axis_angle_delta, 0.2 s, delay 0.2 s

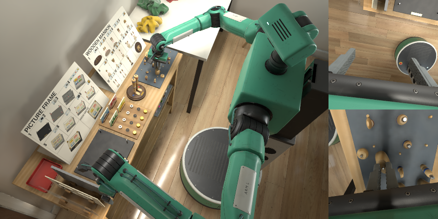R 596 -209 53, 0 0 -100, 100 8 0, 11. L 436 564 366, 0 0 -100, 0 -100 0, 110. Base. Camera 245 717 1252, 15 -48 -86, -93 -36 4

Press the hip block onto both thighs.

right position: 0.0 0.0 -0.2; rotation: -0.21 -0.91 0.35 0.1; gripper: 0.0
left position: 0.0 0.0 0.0; rotation: 0.67 -0.74 0.02 0.1
base: 0.0 0.0 0.0
